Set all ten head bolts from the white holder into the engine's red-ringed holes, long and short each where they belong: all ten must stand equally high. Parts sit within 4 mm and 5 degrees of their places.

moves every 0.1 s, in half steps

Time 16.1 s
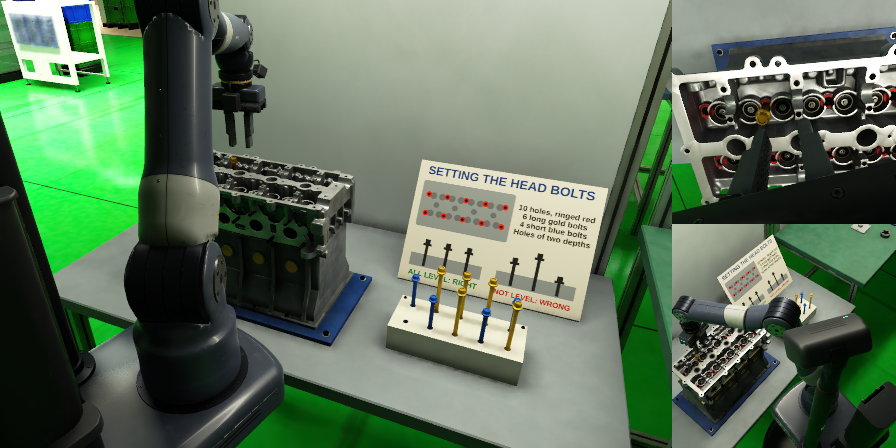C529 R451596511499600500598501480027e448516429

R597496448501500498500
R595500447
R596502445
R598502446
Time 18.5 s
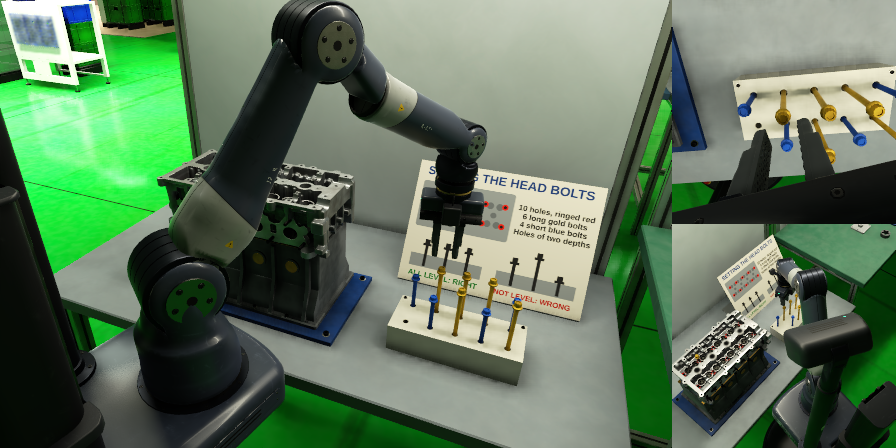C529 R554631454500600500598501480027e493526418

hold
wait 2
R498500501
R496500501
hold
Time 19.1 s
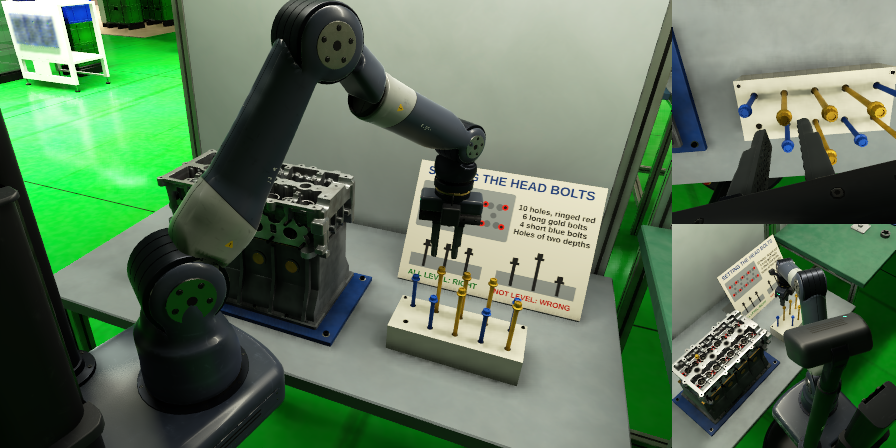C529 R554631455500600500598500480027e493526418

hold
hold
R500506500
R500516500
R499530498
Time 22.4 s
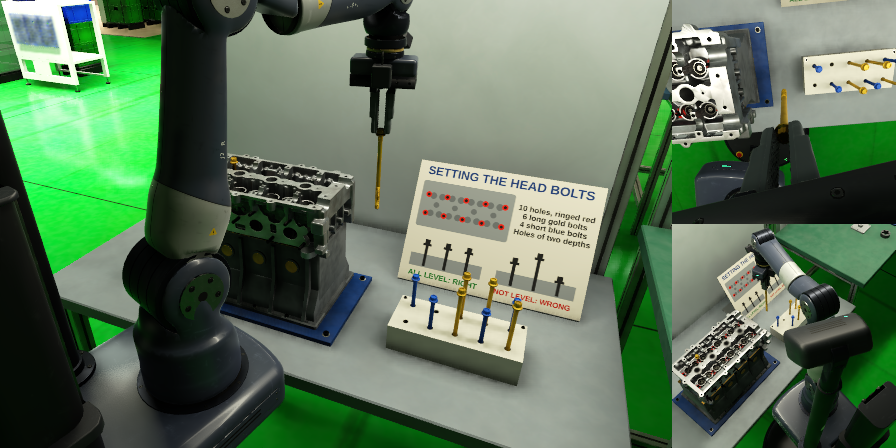C529 R519571467500600500598500480012e461510406

R415438529
R409454531
R402468533
R400486531
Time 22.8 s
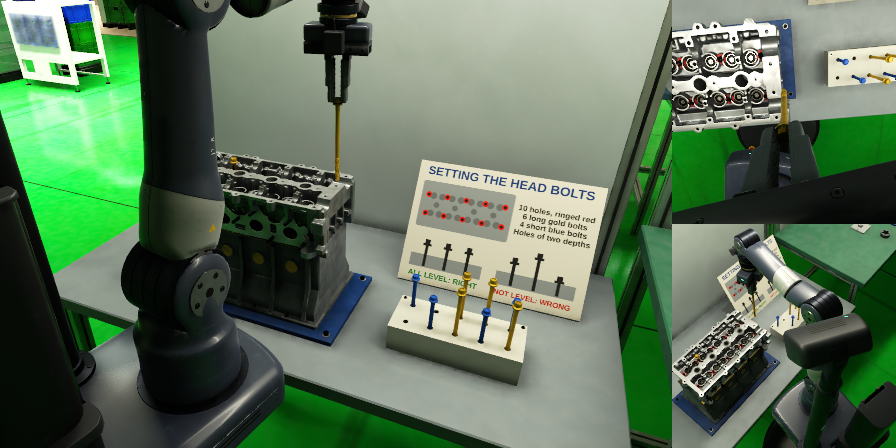C529 R499560474500600500598500480012e455509403

R398496532
R398498532
R395500533
R397502534
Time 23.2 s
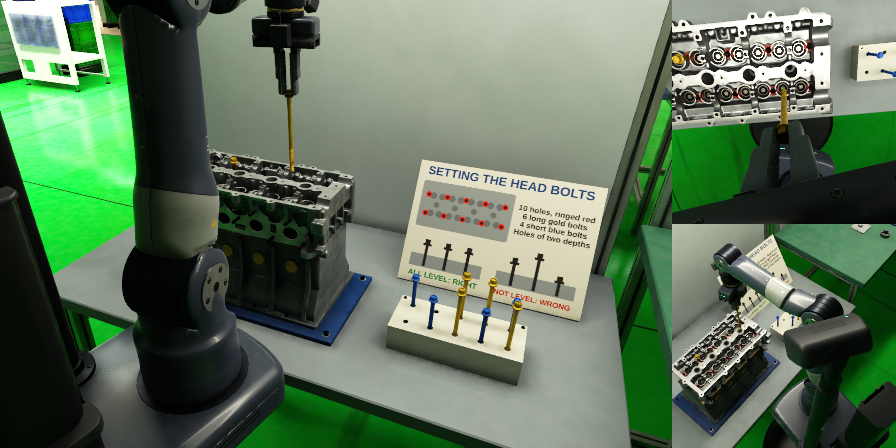C529 R476560482500600500598499480012e450508402

R395500533
R398500532
R400502533
R397506534
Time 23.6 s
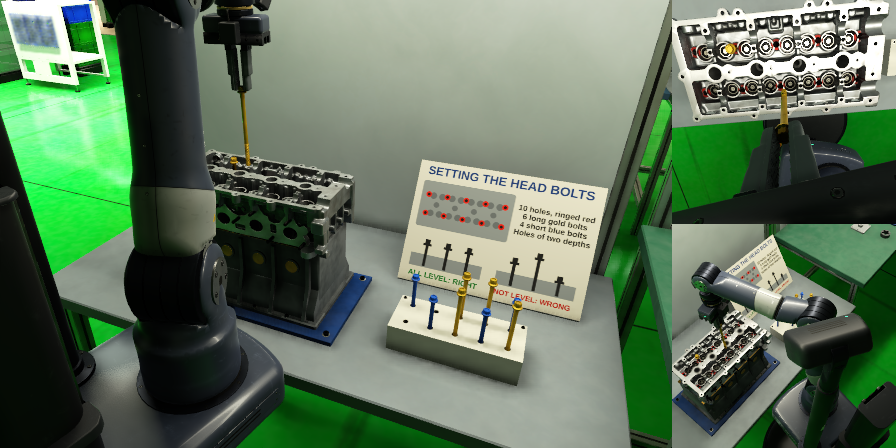C529 R453560490500600500598499480012e447509406

R402512533
R423536524
R455554514
R479550507
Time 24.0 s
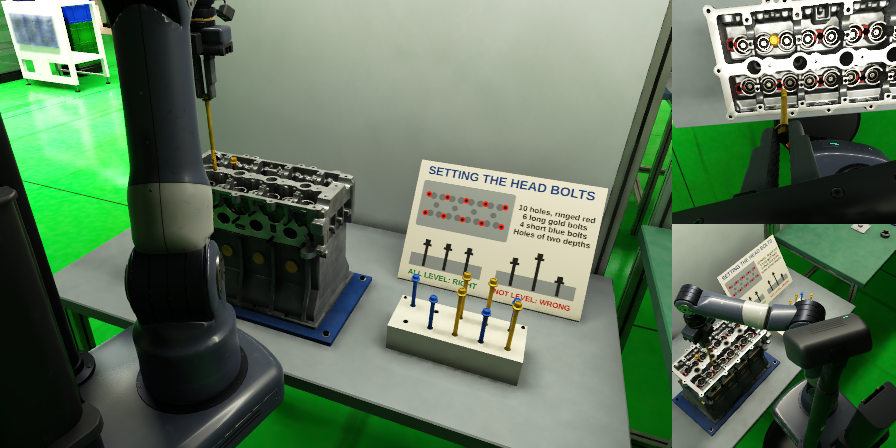C529 R437567496500600500598500480012e444510411

R496534501
R502516499
hold
hold
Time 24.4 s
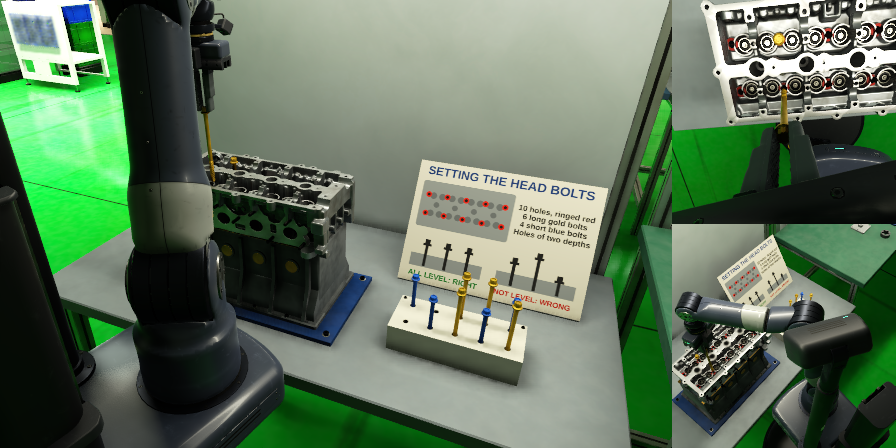C529 R436572496500600500598500480012e444510412

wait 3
R503498497
hold
R502498499
hold
hold
R502506499
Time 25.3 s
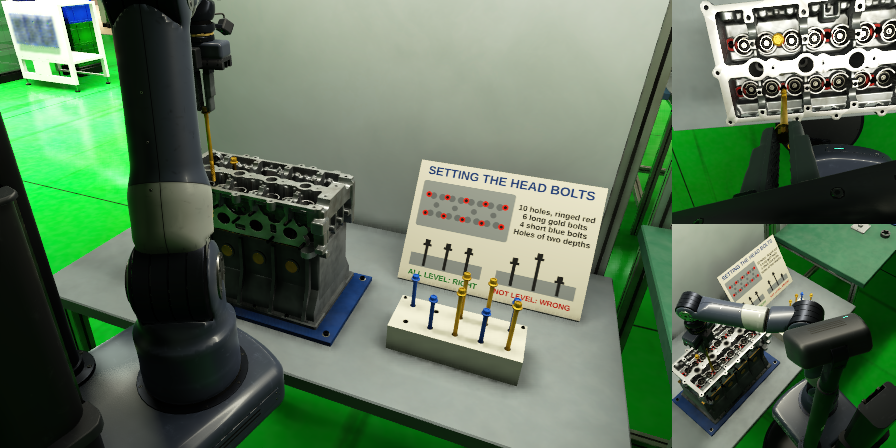C529 R436572496500600500598500480012e444510412

R502514501
R502518501498500499500
R501518498
R501522498
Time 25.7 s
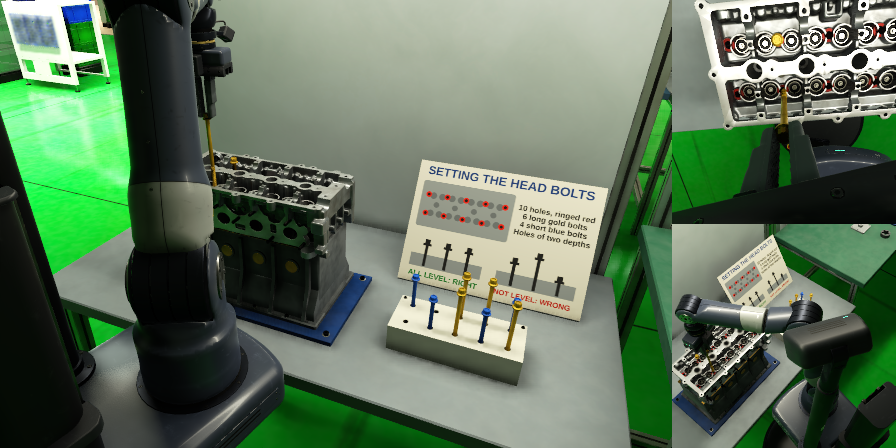C529 R436576496500600499598500480012e444511413

R501524498
R501524498
R501524496
R502524499
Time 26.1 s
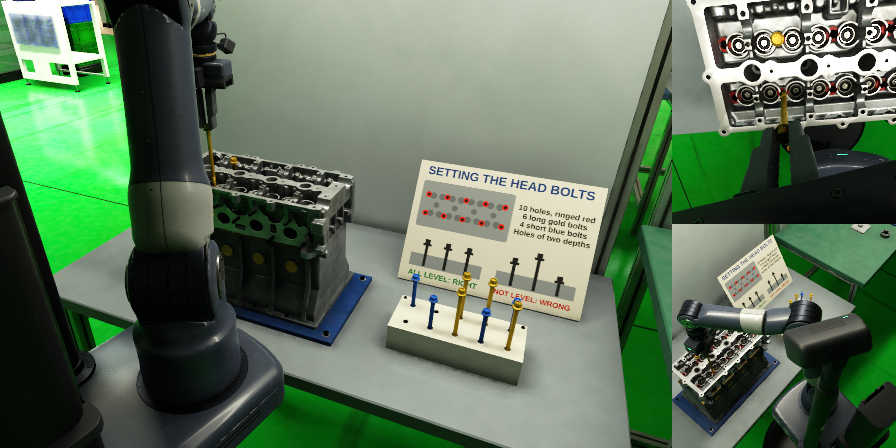C529 R436581496500600499598500480012e444511413

R502524499
R502524499
R501524498
R501530498
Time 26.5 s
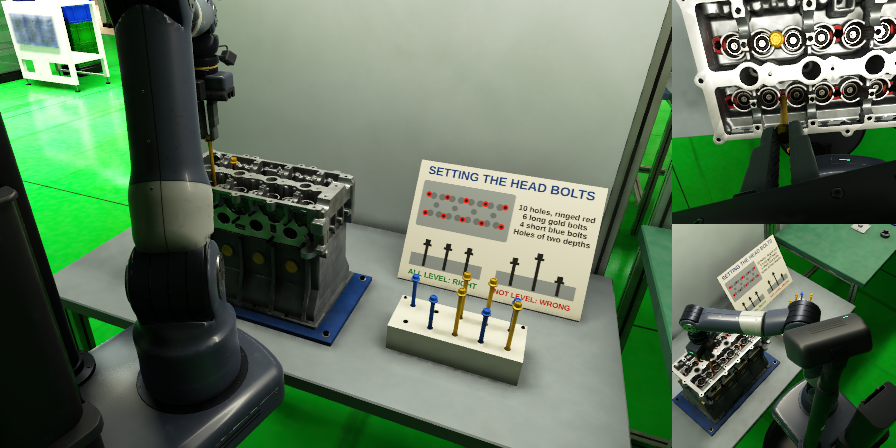C529 R436587496500600499598500480012e444511414

R501536498
R502542499
R502542499
R501532498
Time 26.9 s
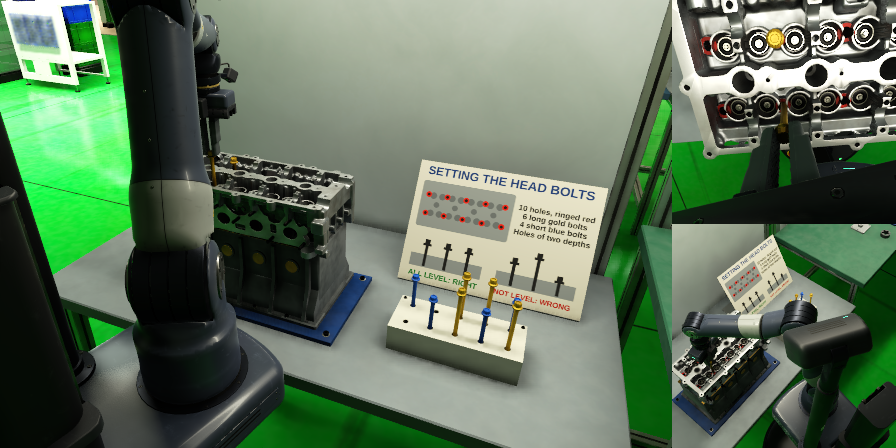C529 R436596496500600499598500480012e444512417

R501520498
hold
hold
hold
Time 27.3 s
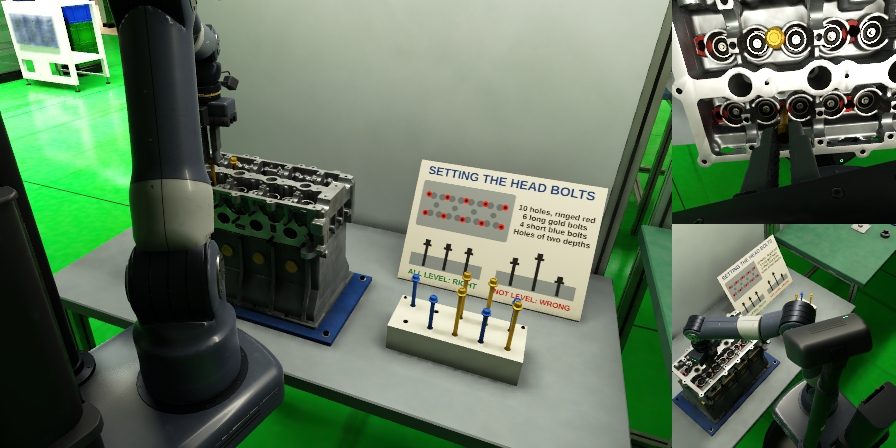C529 R436599496500600499598500480012e444512418

R501520498
R501540498
R502534499
R502520499500500500515
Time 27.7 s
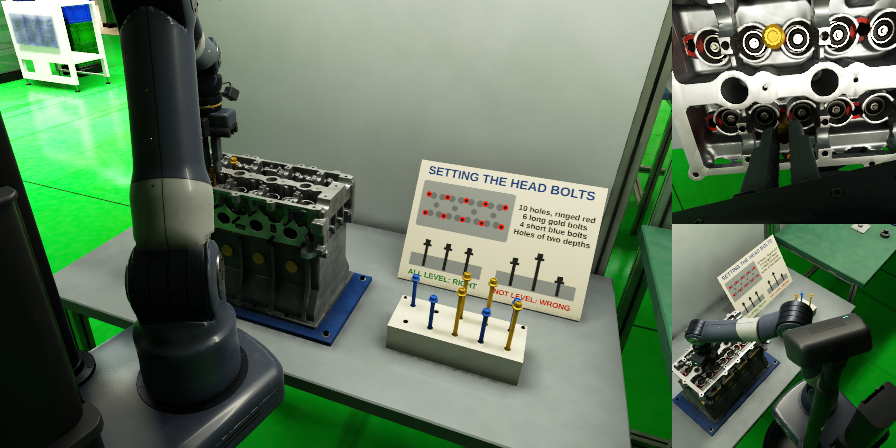C529 R436605496500600499598500480012e443513420

R501508498
hold
hold
R502496499
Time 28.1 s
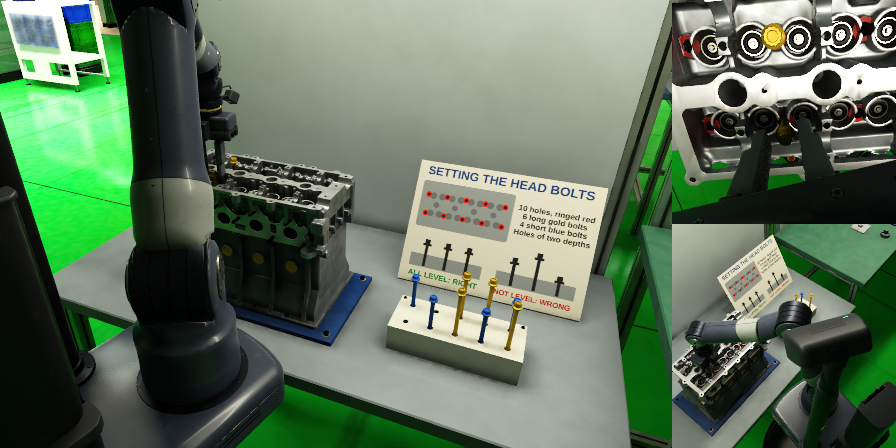C529 R436607496500600499598499480027e443513420

R502488499
R503474497
R517456492
R535444487
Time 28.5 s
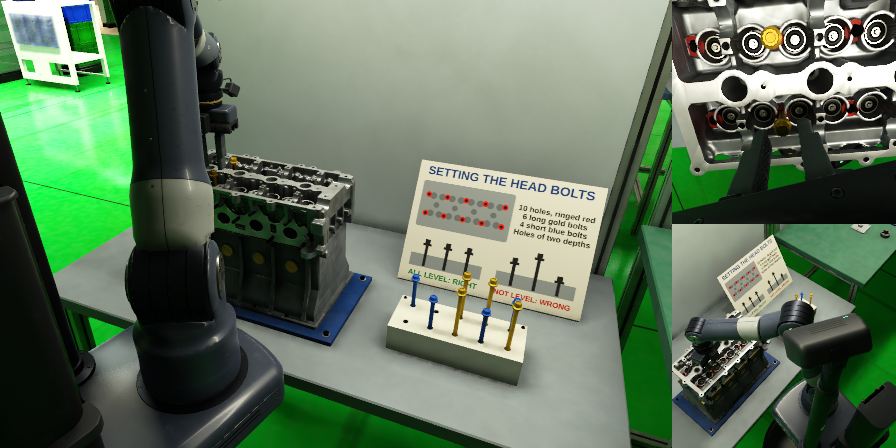C529 R437601496500600499598499480027e444512418

R565460476
R590484467
R604496462500500500500
R603500464
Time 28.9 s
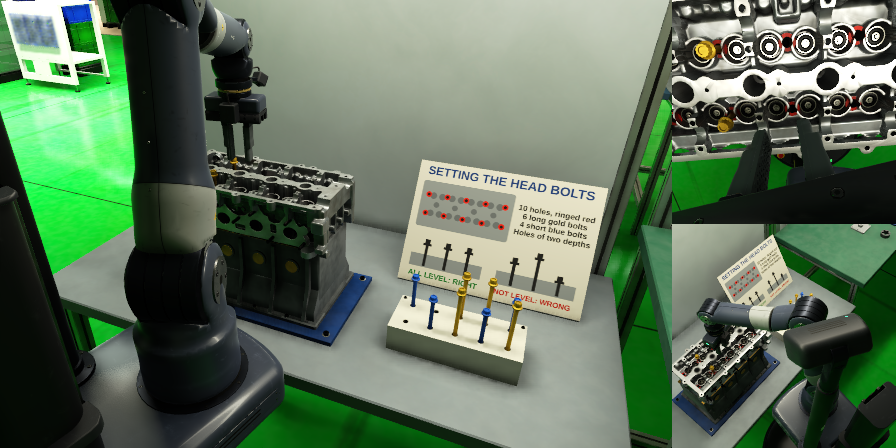C529 R455596490500600499598500480027e448510410

R603502464
R604504462
R604504462
R605502465
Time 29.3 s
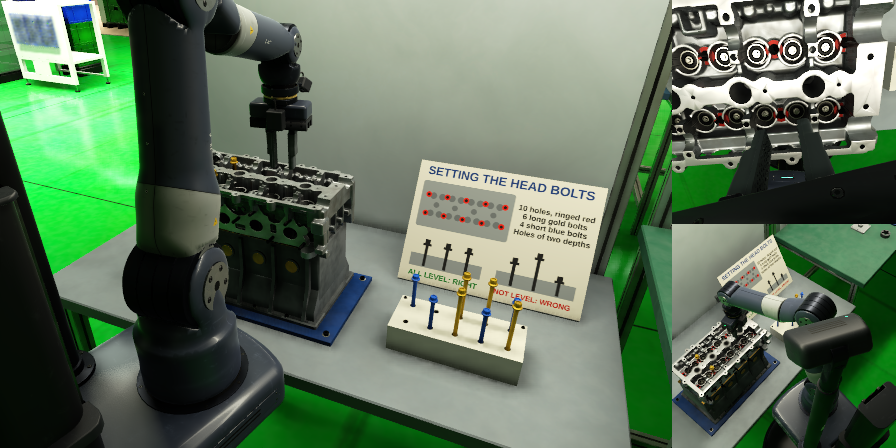C529 R478597481499600499598500480027e452509406

R603502464
R603504464
R603504464501500498500
R603506464
